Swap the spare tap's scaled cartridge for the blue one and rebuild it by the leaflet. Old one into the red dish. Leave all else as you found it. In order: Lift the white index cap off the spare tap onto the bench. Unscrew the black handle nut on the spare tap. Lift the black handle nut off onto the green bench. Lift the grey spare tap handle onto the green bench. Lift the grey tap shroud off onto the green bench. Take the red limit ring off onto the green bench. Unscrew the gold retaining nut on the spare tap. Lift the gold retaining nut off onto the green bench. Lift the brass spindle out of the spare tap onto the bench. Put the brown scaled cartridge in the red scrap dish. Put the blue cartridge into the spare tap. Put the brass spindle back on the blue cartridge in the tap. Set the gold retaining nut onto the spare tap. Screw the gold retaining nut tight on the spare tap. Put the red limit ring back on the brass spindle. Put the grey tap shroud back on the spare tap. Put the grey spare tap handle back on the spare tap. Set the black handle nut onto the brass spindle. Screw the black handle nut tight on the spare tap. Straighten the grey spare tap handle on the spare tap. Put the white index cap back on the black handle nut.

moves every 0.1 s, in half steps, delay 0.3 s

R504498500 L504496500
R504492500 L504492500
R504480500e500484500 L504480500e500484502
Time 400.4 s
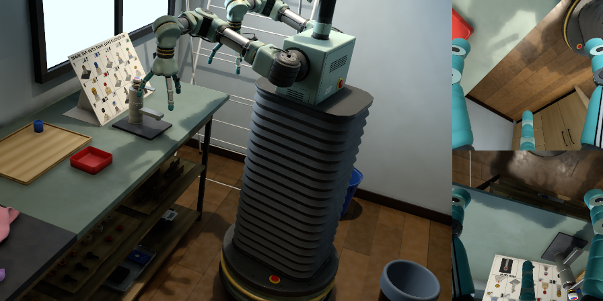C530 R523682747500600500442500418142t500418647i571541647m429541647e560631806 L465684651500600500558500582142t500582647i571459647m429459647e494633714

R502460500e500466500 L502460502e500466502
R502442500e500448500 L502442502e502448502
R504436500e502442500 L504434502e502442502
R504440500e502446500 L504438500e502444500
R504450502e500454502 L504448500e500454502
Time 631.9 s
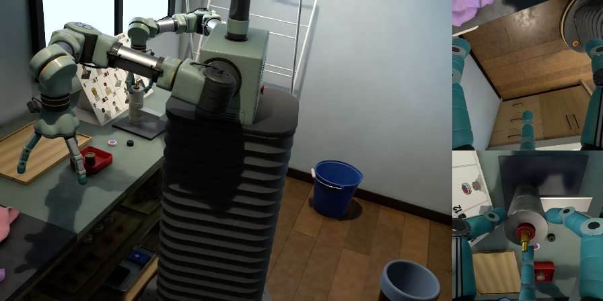C530 R434705713499600499555500416058t500462646i531517646m468519646e496641747 L421663497500600500515500599142t500582647i571459647m429459647e419612565

R504434500500490500500t500502500i497499500m502498500
R510438503500478500500t500502500i497499500m502498500
R519448511500468500500t500513496i485492495m515491495
R531464518501458498500t500503500i500500501m501500500
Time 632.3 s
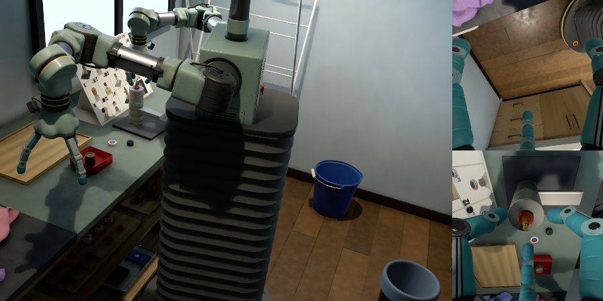C530 R434695713500600500556500417053t500464646i529517646m470517646e496638747 L421663497500600500515500599142t500582647i571459647m429459647e419612565

R541476528500450500500i504502501m497502501
R553492537500444500500
R558504543500440500500
R562518545502436501500
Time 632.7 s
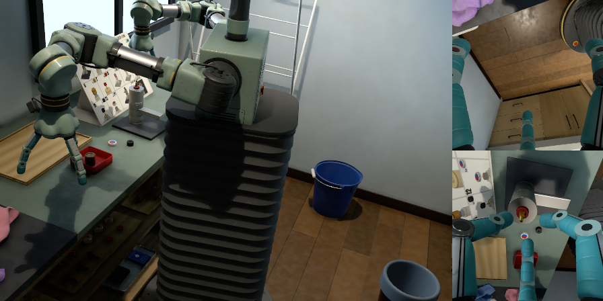C530 R437687716500600500571500430042t500469645i524514645m475514645e499633748 L421663496500600500515500599142t500582647i571459647m429459647e419612565

R563528543502434501500
R561538542500430500500
R558542540500428500500
R554546538500426500500
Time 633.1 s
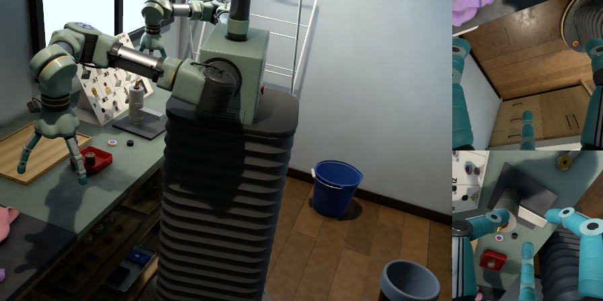C530 R445688723500600500590500456053t500466646i530517646m470517646e510632751 L421663497500600500515500599142t500582647i571459647m429459647e419612565

R551550536502424501500
R547556534502424501500
R545560530500424500500
R540564527500426500500
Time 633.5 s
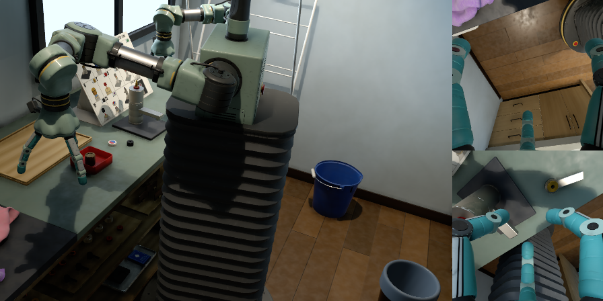C530 R456696730500600499600500498053t500466646i530517646m470517646e523632752 L421663497500600500515500599142t500582647i571459647m429459647e419612565

R535568523500428500500
R529570519502430501500
R523570516502432501500
R516564512502434501500
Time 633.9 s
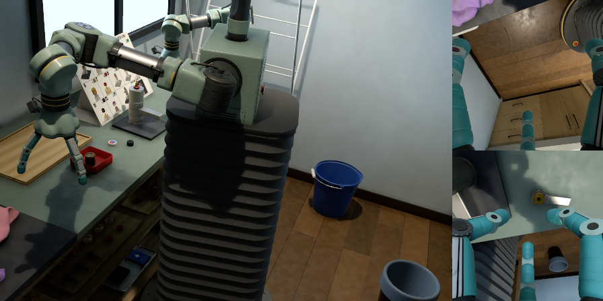C530 R464708737500600499588500548053t500466646i530517646m470517646e531633752 L421663497500600500515500599142t500582647i571459647m429459647e419612565

R512556507500438500500
R508546502500442500500
R506540501500448500500
R504530498502454501500
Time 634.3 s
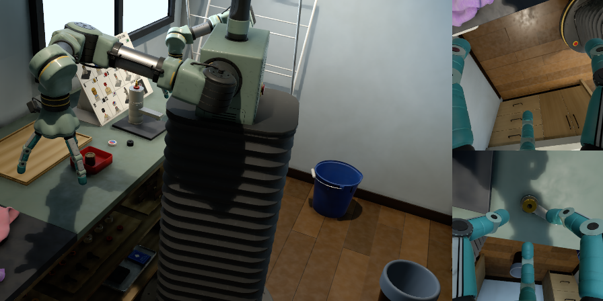C530 R468721740500600500561500579053t500466646i530517646m470517646e532634751 L421663497500600500515500599142t500582647i571459647m429459647e419612565

R502522497502462501500
R502510497500474500500
hold
R503498499
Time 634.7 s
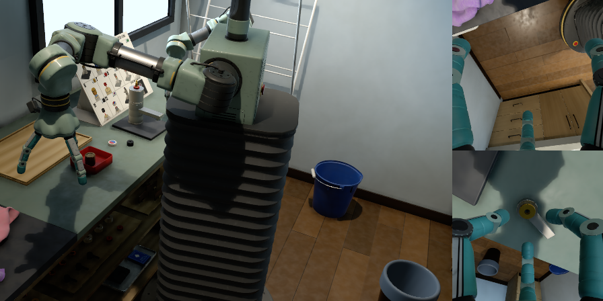C530 R468728740500600500533500594053t500466646i530517646m470517646e530635752 L421663497500600500515500599142t500582647i571459647m429459647e419612565

hold
hold
R501504498502518501500
R504512498502538501500
R504522498500554500500
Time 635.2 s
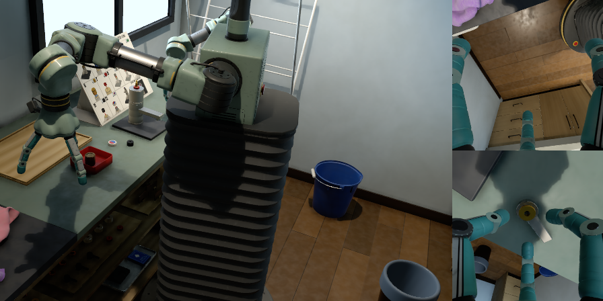C530 R468729740500600500525500597053t500466646i530517646m470517646e529636752 L421663497500600500515500599142t500582647i571459647m429459647e419612565

R505530499500560500500
R504536498499554502500
R504542498500544500500
R501538498500526500500
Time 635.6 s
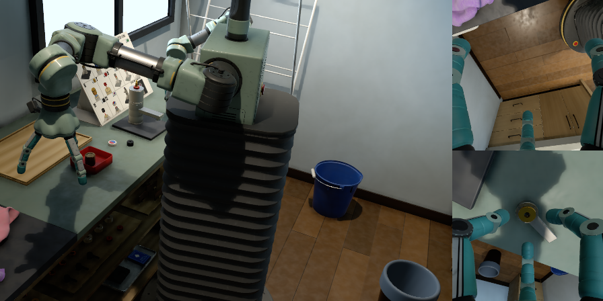C530 R469731740500600500542500591053t500466646i530517646m470517646e529636752 L421663497500600500515500599142t500582647i571459647m429459647e419612565

R501534498
R501524498
R504518498t500503500i497498500m503498500
Rt500504500i496498500m504498500
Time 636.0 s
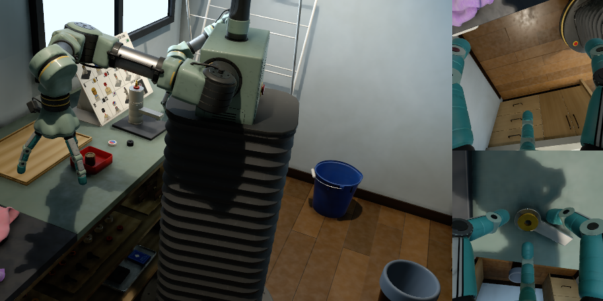C530 R469739740500600499566500575053t500466646i530517646m470517646e526639751 L421663497500600500515500599142t500582647i571459647m429459647e419612565

R502502497501502503500t500504500
Rt500504500i496498500m504498500
R501498498500500500500t500504500i496498500m504498500
Rt500504500i496498500m504498500
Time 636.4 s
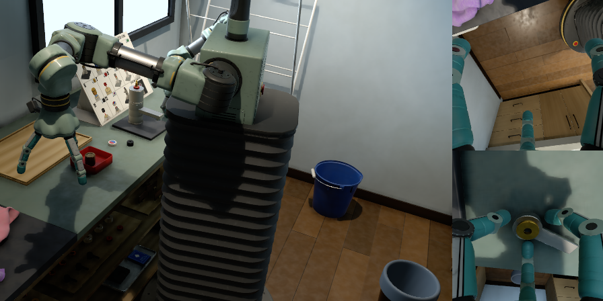C530 R469743740500600500567500574050t500467646i529516646m471517646e524641751 L421663497500600500515500599142t500582647i571459647m429459647e419612565

R501498498500498500500t500504500i496498500m504498500
Rt500504500i496498500m499500500
Rt500502499i497498499m503498499
Rt500508497i490494495m512493495
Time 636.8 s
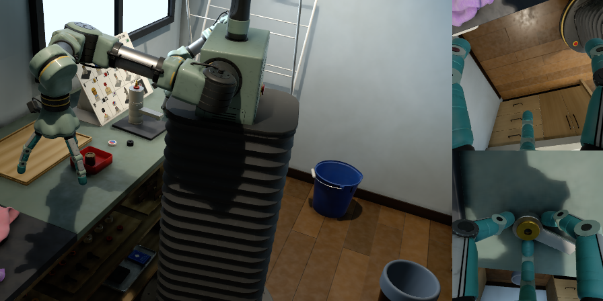C530 R469743740500600500567500574039t500473646i524514646m476514646e524641751 L421663497500600500515500599142t500582647i571459647m429459647e419612565

R502494497t500511495i486491493m516491493
R502480497i487492494
R501460498t500510496m514492494
R501436498500498500500
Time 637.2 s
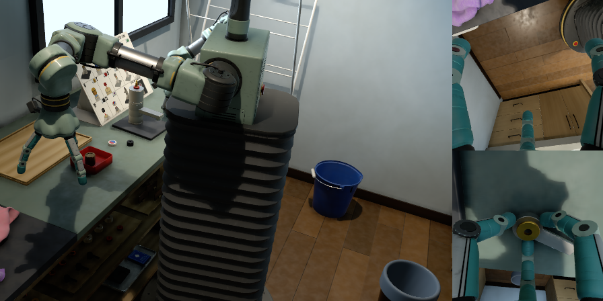C530 R469743740500600500567501574035t500475646i522513646m477513646e524641751 L421663497500600500515500599142t500582647i571459647m429459647e419612565

R499414497
R497390494500496500500t500511496i485492493m516490493
R492374491t500513495i483491492m518489491
R485366487500496500500t500514494i481490490m520488490
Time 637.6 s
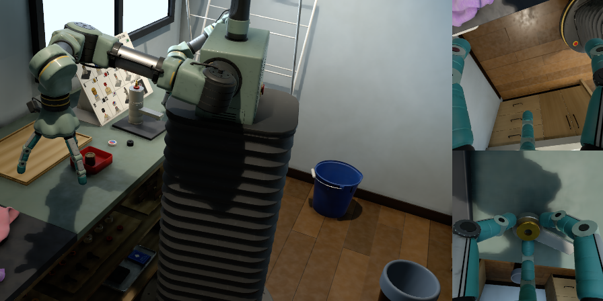C530 R469736740499600500566501575035t500475646i522512646m477514646e526639752 L421663497500600500515500599142t500582647i571459647m429459647e419612565

R479364481
R470366476501496498500i481490491
R462372469501496498500i482490491
R451382460501494498500
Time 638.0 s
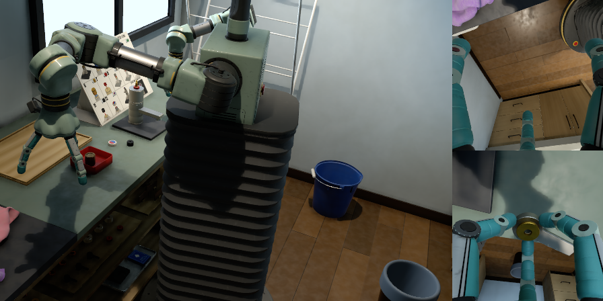C530 R467715739499600500565501576034t500475646i521512645m477513646e533633751 L422663496500600500515500599142t500582647i571459647m429459647e419612565

R440392452
R424412440500496500500e398504501
R411434430500496500500e378502495
R403466424500496500500e369502487
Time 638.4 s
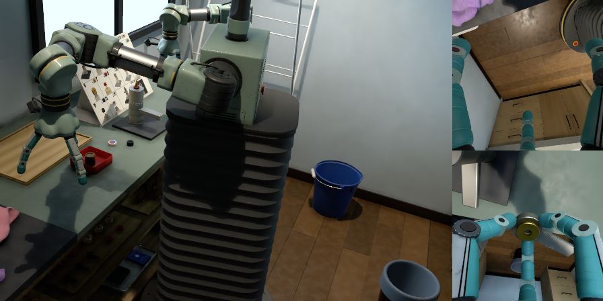C530 R461695735499600500563500578034t500475646i521512645m477513646e530632752 L421663497500600500515500599142t500582647i571459647m429459647e419612565

R405492425500496500500
R419518435500496500500
R441530450500496500500
R465536468
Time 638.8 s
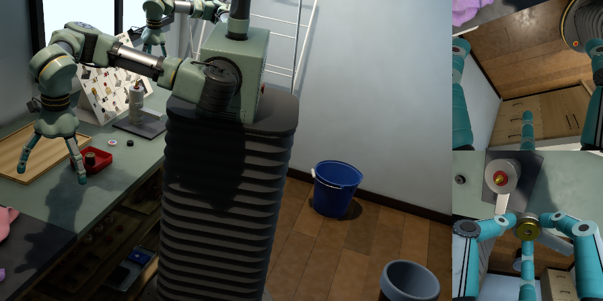C530 R444683722500600500561500579034t500475646i521512645m477513646e511632751 L421663497500600500515500599142t500582647i571459647m429459647e419612565

R483532481500498500500
R495518493
hold
hold
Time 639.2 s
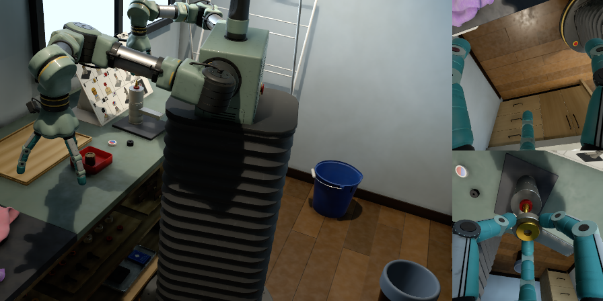C530 R433689714500600500559500581034t500475646i521512645m477513646e496635747 L421663496500600500515500599142t500582647i571459647m429459647e419612565

hold
R499508497
R497518498
R496528500
R497528501
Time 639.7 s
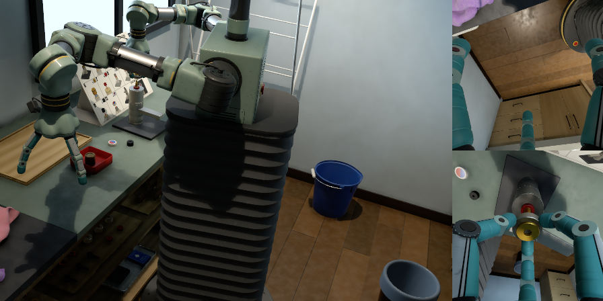C530 R433690713500600500559500581034t500475646i521512645m477513646e495636747 L421663497500600500515500599142t500582647i571459647m429459647e419612565

R498524499
R501518498
hold
hold
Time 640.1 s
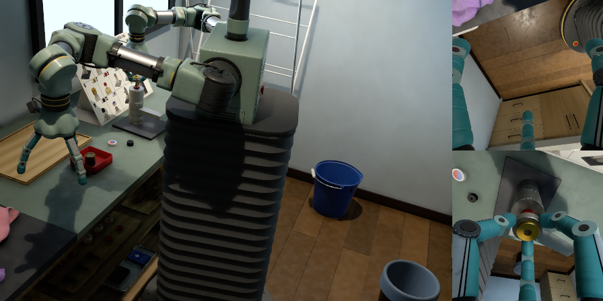C530 R432695714500600500559500581034t500475646i521512645m477513646e494638747 L421663496500600500515500599142t500582647i571459647m429459647e419612565

hold
hold
R501496498
R504490498
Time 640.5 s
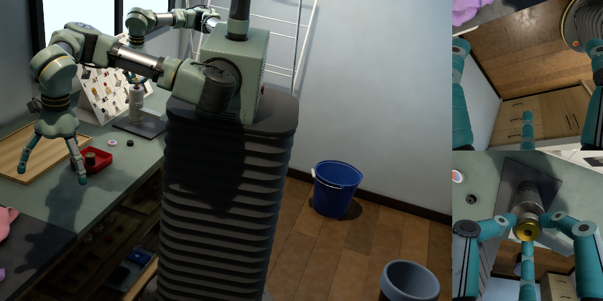C530 R432697714500600500559500581034t500475646i521513645m477513646e494639747 L422663496500600500515500599142t500582647i571459647m429459647e419612565

R502490497
hold
R502498497
R504504498
R504506498
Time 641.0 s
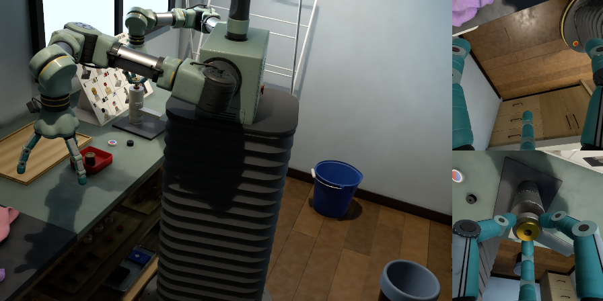C530 R432696714500600500559500581034t500475646i521513645m477513646e494639747 L421663497500600500515500599142t500582647i571459647m429459647e419612565

R504504498
hold
hold
hold
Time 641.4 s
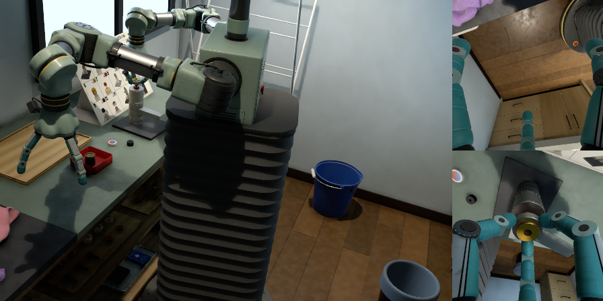C530 R432697713500600500559500581034t500475646i521513645m477513646e494639747 L421663496500600500515500599142t500582647i571459647m429459647e419612565

R503496499
R504490498i483489492
R504488498
hold
R502498497
R502506497
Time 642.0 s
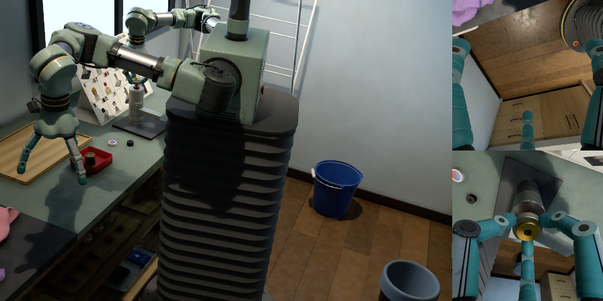C530 R432697713500600500559500581034t500475646i521512646m478513646e494639747 L421663496500600500515500599142t500582647i571459647m429459647e419612565

R502508497
R501506498
hold
hold
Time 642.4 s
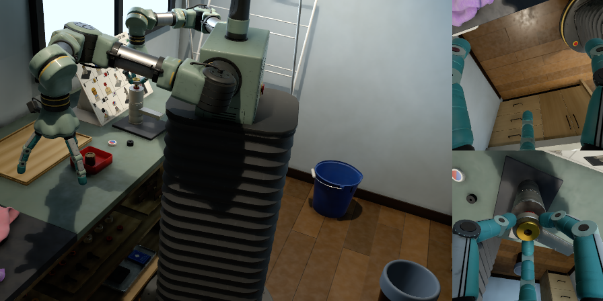C530 R432697713500600500559500581034t500475646i521512646m478513646e494639747 L421663496500600500515500599142t500582647i571459647m429459647e419612565

hold
R503496499
R504488500
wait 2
R504500498
